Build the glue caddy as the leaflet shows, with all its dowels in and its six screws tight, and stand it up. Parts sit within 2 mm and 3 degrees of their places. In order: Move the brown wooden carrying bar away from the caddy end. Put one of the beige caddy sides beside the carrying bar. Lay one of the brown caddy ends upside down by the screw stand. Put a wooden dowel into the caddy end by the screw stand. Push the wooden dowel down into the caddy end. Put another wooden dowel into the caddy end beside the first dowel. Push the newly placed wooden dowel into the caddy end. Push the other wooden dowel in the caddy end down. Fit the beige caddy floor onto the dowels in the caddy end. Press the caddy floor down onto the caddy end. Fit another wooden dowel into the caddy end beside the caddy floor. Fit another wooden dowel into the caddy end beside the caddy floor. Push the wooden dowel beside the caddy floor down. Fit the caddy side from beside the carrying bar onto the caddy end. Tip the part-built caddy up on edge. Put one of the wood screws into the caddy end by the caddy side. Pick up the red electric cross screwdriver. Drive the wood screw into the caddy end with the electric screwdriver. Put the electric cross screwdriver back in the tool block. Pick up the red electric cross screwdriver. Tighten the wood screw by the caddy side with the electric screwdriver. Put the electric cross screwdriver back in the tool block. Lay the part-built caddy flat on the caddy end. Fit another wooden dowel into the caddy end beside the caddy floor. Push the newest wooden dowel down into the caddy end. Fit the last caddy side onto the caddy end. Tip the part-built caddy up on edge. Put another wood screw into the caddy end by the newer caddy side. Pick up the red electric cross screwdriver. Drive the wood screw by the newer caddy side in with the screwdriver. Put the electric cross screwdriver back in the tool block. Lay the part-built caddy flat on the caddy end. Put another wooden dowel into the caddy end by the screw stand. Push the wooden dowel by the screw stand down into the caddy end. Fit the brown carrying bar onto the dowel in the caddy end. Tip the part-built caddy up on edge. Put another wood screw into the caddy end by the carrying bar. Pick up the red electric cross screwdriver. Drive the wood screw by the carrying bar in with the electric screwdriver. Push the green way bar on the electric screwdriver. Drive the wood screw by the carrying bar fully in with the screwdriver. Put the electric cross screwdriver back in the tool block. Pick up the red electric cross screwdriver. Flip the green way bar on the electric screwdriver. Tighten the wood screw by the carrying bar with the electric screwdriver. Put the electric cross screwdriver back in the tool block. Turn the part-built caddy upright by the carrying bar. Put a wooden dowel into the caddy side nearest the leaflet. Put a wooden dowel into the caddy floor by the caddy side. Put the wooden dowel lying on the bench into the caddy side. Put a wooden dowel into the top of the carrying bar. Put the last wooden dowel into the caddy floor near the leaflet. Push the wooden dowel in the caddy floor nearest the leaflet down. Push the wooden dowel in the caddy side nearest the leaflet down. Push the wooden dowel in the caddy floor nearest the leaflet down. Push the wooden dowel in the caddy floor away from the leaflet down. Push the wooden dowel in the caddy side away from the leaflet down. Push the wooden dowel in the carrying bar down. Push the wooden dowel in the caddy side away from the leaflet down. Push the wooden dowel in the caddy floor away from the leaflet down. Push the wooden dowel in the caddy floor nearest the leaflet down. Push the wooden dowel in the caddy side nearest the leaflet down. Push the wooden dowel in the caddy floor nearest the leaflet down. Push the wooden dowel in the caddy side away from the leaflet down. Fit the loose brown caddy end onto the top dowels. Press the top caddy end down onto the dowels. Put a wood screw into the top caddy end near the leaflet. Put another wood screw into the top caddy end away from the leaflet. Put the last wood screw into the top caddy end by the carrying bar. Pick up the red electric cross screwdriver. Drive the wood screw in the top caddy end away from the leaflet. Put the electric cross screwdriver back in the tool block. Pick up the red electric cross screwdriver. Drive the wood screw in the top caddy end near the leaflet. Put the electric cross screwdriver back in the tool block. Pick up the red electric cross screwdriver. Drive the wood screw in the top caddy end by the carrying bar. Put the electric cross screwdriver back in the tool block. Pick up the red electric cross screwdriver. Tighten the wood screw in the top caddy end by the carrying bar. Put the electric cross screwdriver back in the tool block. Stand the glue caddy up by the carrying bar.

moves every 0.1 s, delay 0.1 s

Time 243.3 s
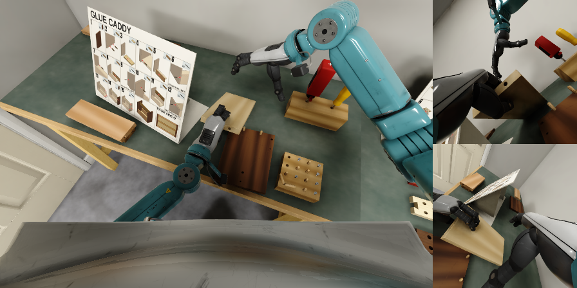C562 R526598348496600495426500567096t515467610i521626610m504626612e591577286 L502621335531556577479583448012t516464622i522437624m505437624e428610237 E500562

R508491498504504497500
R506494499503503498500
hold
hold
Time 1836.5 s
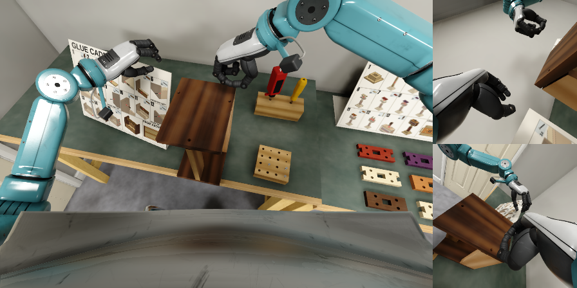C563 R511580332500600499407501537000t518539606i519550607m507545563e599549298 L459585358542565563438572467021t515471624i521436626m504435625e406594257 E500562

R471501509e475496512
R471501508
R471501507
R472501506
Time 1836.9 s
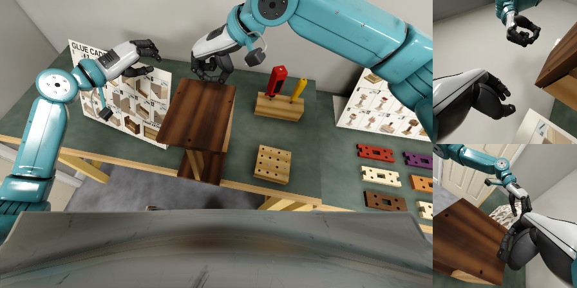C563 R496581336501600499407501537000t518539606i519550607m507545563e584548305 L459585358542565563438572468021t515471624i521436626m504435625e407594257 E500562

R473501506
R473502507
R473504508
R475506508
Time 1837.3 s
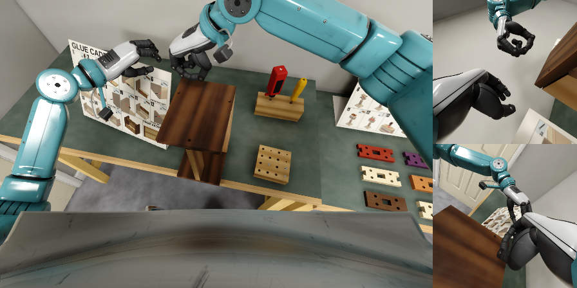C563 R485582339500600499407501537000t518539606i519550607m507545563e573548307 L459585358542565563438572467021t515471624i521436626m504435625e407594257 E500562

R479507506
R483507504
R488505503
R493503503
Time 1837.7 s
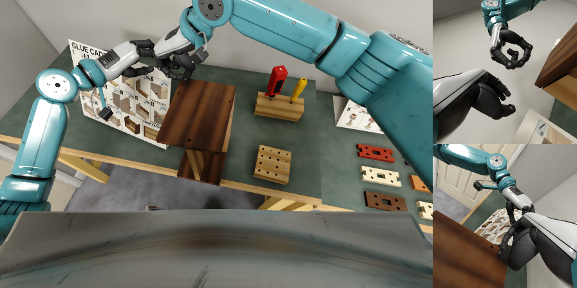C564 R477585342500600499407501537000t518539606i519550607m507545563e565549308 L459585358542565563438572468021t515471624i521436626m504435625e407594257 E500562

hold
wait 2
R500500500
R501500500
R508496499t500501499i500500499m500500502 L499500500
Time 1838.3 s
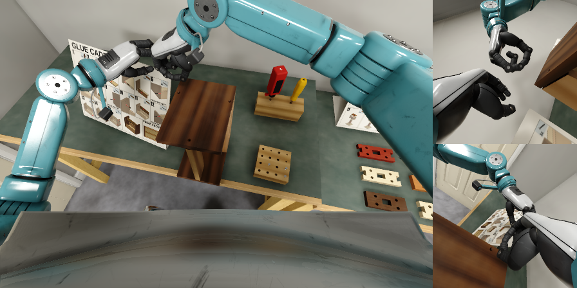C563 R476585342500600499407500537000t518539606i519550607m507545563e564549308 L459585358542565563438572468021t515471624i521436626m504435625e407594257 E500562

R516493497t500500501i500503500m500499503 L498501500
R527493494t500493501i499511501m500499509 L496501500
R536496491t500491501i499512501m500499505 L495500500
R541499489e542501492 L495499500
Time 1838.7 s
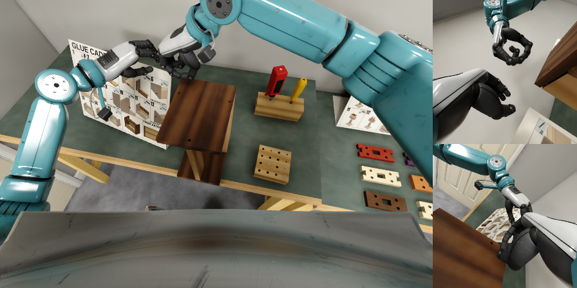C564 R485583340500600500407500537000t518536606i519557607m507544569e575549307 L458586358542565563438572468021t515471624i521436626m504435625e406594256 E500562

R544501488i499504500m500500504 L496499500
R545502487t500498500 L495499500
R544502485 L495500500
R544502485 L496501499
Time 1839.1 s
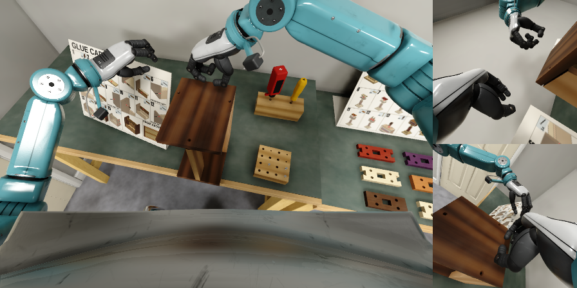C564 R504583335500600500407500537008t518530606i518564608m507544573e594550301 L456585358542565563438572468021t515471624i521436626m504435625e405593256 E500562

R544501486 L497501499
R543502487
R541503488 L499500500
R536509489
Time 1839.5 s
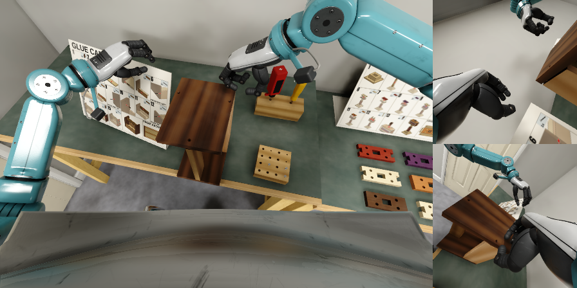C563 R523584329500600500407500537009t518530606i518564608m507544574e610551290 L454585358542565563438572468021t515471624i521436626m504435625e405593256 E500562

R531516489
R526526489
R523534489e519505476
R523537490
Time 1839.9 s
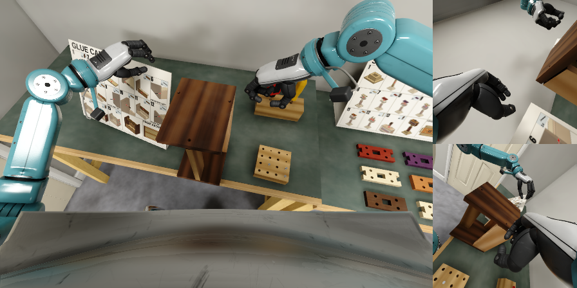C563 R535592324500600500407500537009t518530606i518564608m507544574e620553279 L454586358542565563438572468021t515471624i521436626m504435625e405593256 E500562

R524536490
R523536489
R521536488
R518537488
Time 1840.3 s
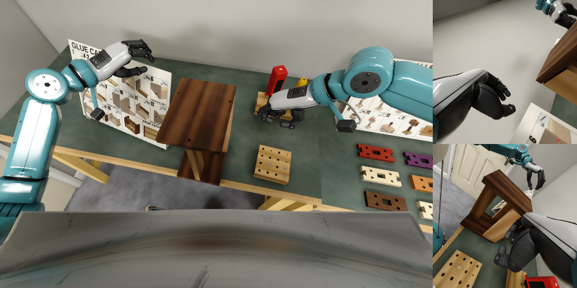C564 R545608319500600499407500537009t518530606i518564608m507544574e626555269 L454585358542565563438572468021t515471624i521436626m504435625e405593256 E500562

R514538489
R508541492
R502543495
R500545495
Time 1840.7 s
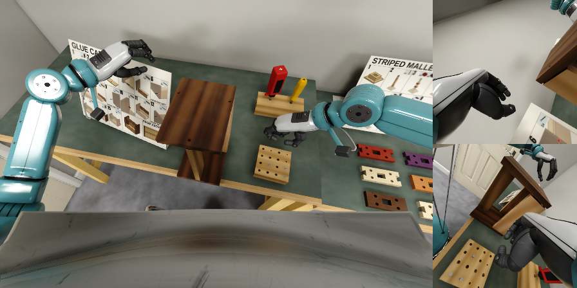C563 R550625315500600499407500537009t518530606i518564608m507544574e626560265 L454585358542565563438572468021t515471624i521436626m504435625e405593256 E500562

R500543496
R500537497 L500500499
R500530498
R500521499
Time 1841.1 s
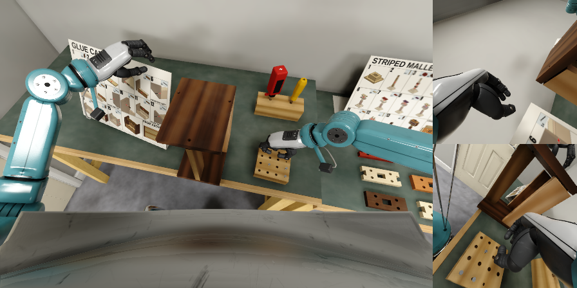C563 R550641314500600499407500537009t518530606i518564608m507544574e624565264 L454585358542565563438572468021t515471624i521436626m504435625e405593256 E500562

R500513499
R500506500
hold
hold
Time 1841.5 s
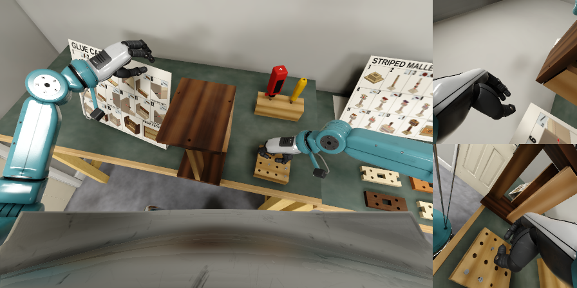C564 R550647313500600499407500537009t518530606i518564608m507544574e622568265 L454585358542565563438572468021t515471624i521436626m504435625e405593255 E500562

hold
R500502500
R501505500
R501509500
R502511500
